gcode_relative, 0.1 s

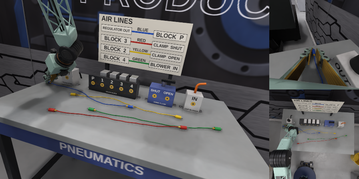R 988 315 894, 29 70 -66, 92 -38 0, 20. Camera 270 -383 1241, 90 20 -38, 26 -96 11

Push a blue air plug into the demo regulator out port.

G91 G1 X1.0 Y0.4 Z-1.7
